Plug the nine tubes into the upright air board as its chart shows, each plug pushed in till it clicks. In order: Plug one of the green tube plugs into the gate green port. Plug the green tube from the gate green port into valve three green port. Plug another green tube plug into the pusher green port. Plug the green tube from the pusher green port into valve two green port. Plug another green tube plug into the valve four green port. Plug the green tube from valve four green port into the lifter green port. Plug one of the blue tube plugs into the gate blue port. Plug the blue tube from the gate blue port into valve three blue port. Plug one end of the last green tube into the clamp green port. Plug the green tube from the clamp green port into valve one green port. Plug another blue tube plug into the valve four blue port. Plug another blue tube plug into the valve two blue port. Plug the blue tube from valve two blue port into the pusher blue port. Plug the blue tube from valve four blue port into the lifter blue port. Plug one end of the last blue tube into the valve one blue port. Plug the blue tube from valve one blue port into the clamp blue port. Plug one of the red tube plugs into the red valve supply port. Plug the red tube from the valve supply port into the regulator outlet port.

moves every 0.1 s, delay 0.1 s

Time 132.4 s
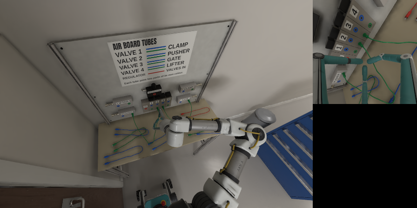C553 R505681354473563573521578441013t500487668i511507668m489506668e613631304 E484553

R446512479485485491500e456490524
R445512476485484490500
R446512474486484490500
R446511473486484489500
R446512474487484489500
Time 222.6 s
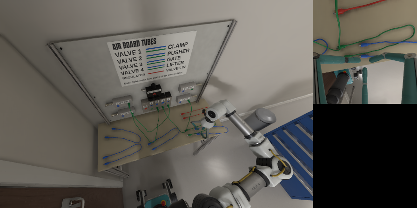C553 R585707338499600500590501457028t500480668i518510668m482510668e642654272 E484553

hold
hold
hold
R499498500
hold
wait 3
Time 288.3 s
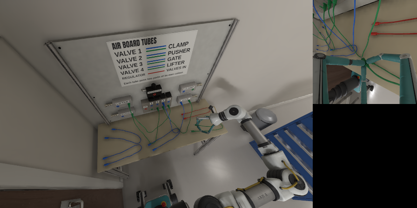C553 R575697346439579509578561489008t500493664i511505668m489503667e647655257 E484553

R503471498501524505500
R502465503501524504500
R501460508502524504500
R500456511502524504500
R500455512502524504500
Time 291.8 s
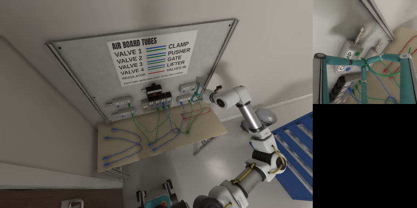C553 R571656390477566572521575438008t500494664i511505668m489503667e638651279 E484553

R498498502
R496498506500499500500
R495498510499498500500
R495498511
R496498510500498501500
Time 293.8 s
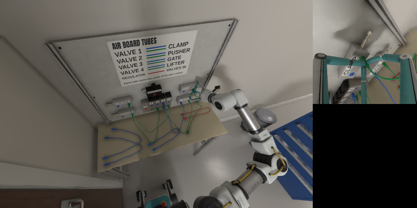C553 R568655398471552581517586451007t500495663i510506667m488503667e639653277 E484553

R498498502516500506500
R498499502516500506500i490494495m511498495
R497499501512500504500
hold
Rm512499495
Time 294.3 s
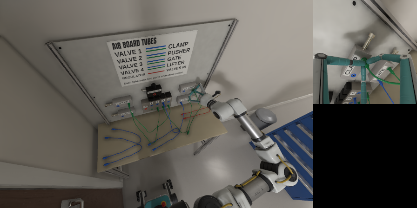C553 R568654399469532589511595469007t500495663i510506667m488502667e644654267 E484553

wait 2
R498498500i492495496m509499496
R498498499i497498499m503500499
R499499498500501500500t500499500i500500501m499500500
R499500496500502500500t500498500i501501500m499501500
R500501493t500497500i502501500m498501500
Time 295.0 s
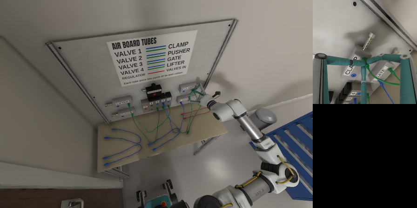C553 R568654399469531590510595471008t500495663i511506668m488503667e644654266 E484553

R501501491500503500500t500497500i503502500m498502500
R502502489500503500500t500494501i504503500m496503500
R502502489500503500500t500493503i503502500m498503501
Rt500493503i501501500m500503501
hold
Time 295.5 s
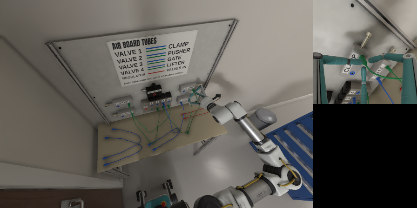C553 R570655395472531591509595470020t500487665i515509668m484506667e645654264 E484553

Rt500498501m501502500
Rt500499501
R499498498t500499501
hold
hold
hold
R498498498
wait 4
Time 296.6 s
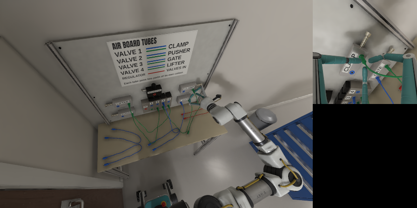C553 R570655395473531591509595470022t500483667i515509668m485509668e646653263 E484553

Rt500505500i496497500m504497500
R498498499
R498498499500500499500t500505500i496497500m504497500
Rt500505500i495497500m505498500
R499498499t500505500m505498500
R499498500t500505500i495498500m505498500
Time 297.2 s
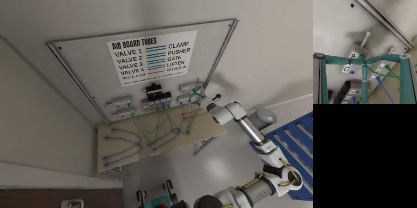C553 R569655395473531591509595470007t500490668i509505668m491505668e645653263 E484553

R499497501t500505500i499500500m500499500
R498496503t500501500i499499499m501499499
R497497505t500505496i492495495m508495495
R497498507t500506496i489493494m511494494
R497498508t500503498i493495497m507496497
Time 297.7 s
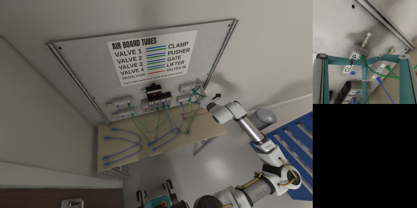C553 R569654396473531591509595470004t500495666i509505667m492505667e645654265 E484553

R496499509
R495499509t500504498i492495497m508495497
R495500510i491494496m509495497
hold
Rt500506497i489494495m510494495
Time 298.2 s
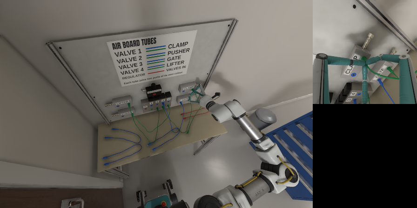C553 R569654398473531591509595470004t500495666i509505666m492505666e644654267 E484553

hold
Rt500507497i488493495m512493495
hold
R497501506500500500500t500508496i487492494m513492494
Ri486491493m514492493
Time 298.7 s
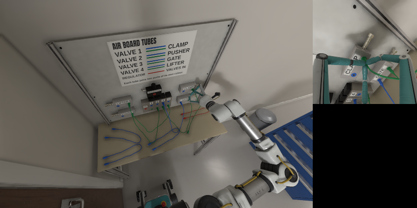C553 R569654399473531591509595470004t500495665i509506666m492505666e644654268 E484553

Rt500509495i485491493m515491493
hold
Rt500510494i484490492m516490492
Ri483489491m517490491
Rt500511493
Rt500510494i483490491
R498500504t500502497i491494495m509495495
R498500502t500492501i502500500m498501500
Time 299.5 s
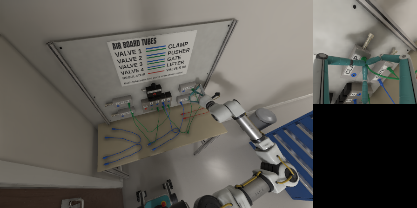C553 R569654399473531591509595471004t500495665i509506666m492505666e644654268 E484553

R499500499t500487503i507503502m493504502
R500499496t500486504i508505503m491506503
R500499493t500493502i508505503m491506504
R501498489i502502501m497502501
R503497484
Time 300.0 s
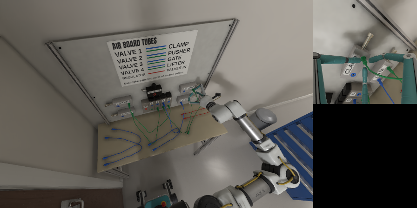C553 R569654397473531591509595470026t500481668i517510668m483510668e645654265 E484553

R505497479499500500500m502499499
R507493473496500499500i499499499
R508488468492500497500
R509481463487500496500t500501500
R509478459482500495500
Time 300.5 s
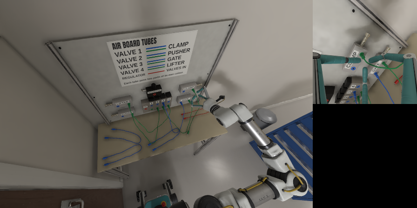C553 R572652387474536589511593465024t500481668i516509667m484509667e647653259 E484553

R510474456480499494500
R509476460481499494500
R505483472487499496500
hold
R500496494497500499500
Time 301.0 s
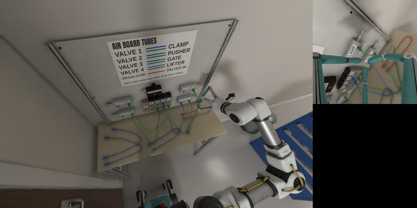C553 R576646372476557578517582445023t500482668i516509667m484509667e646652262 E484553

hold
hold
R499507495498493499500t500502499i499499500m501499500
R499515491497485499500t500505499i496498500m504497500e507503481
R499521488496479499500t500505500i496498500e508504475
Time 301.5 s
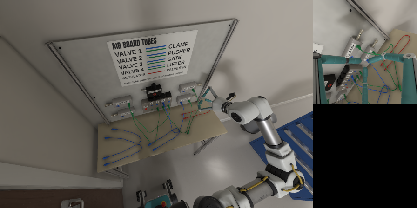C553 R576647371474560576520580444022t500483667i515509667m485509667e646651262 E484553

R499522487496476499500t500501500i499499500m501499500e507504477
R498522487496476498500t500505497i494496496m506496496e506503481
R498523487497476498500t500502499i498499499m502499499e504502485
R498523487497476498500t500505497i494497497m506497497
R498523487497475497500t500498502i502501502m498501502
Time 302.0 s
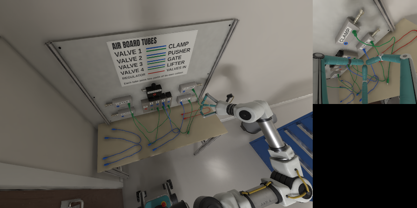C553 R575657365453565560540576449008t500490666i509505665m491505665e648652254 E484553

R498523487497475497500i502501502m498501502
R498523486497475496500
R498523486497476496500
R498523486497476496500
R498524486498476496500
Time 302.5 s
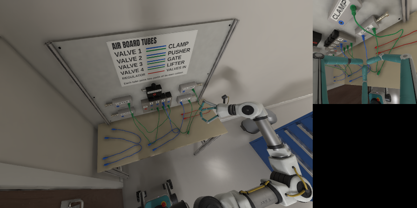C553 R573667358440570539559572463012t500488667i511506667m489506667e648653254 E484553

R498524486498476496500
R498523486498476496500
R498523485498476495500
R498523485499476495500
R499523485499476495500
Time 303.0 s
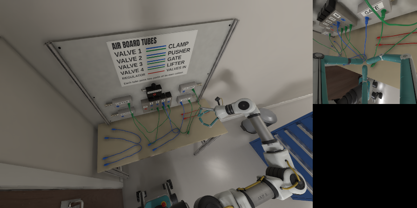C553 R573678351435574515572567484012t500488667i511506667m489506667e647654259 E484553

R499523485500476495500
R499523485500476495500
R498523486500475495500
R498523486500476495500
R498523488501476495500
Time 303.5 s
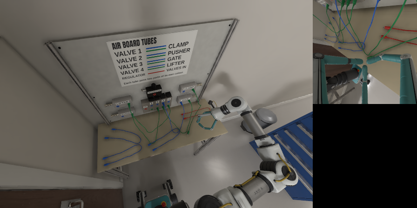C553 R573688344439578492578562511012t500488667i511506667m489506667e644655266 E484553

R498523488501476495500
R498523488501476495500
R497524491501476495500
R495522500502479496500
R492519509502483497500e485504527
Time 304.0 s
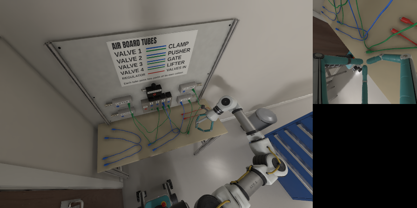C553 R573699339450582475574557537012t500488667i511506667m489506667e641657274 E484553

R493512510501489498500
hold
hold
R499499499
hold
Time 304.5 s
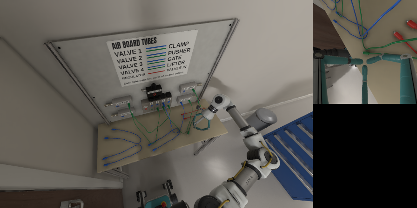C553 R572703341455584469569555547012t500488667i511506667m489506667e637658281 E484553

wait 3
R500499499
hold
hold
R492510496500501500500
R485521493
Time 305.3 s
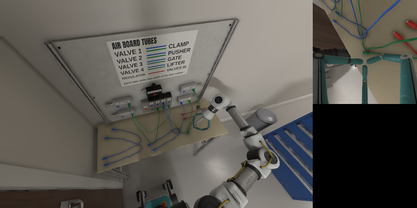C553 R572703341455584469569555547012t500488667i511506667m489506667e637658281 E484553

R479531490
R479532491501501500500
R484523493
R491512496
hold
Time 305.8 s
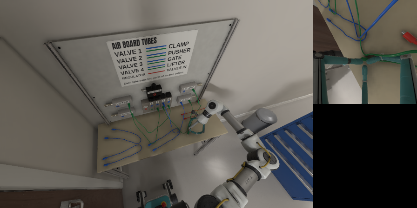C553 R565714338455584470570554546012t500488667i511506667m489506667e637660280 E484553

R499500499500500500500
hold
hold
R498500498t500494500i505503500m495503500
R497502498
R496504498
